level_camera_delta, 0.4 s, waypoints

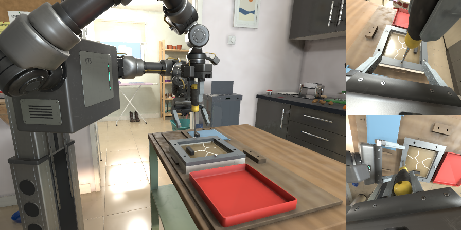R 81 109 721, 0 100 0, 65 0 -76, 32. L 78 210 741, 23 61 -75, -96 0 -29, 110. Base. Camera 1216, 0 23 97, 100 0 0

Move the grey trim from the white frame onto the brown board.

R500501503500614499468 L500500500 B500500500
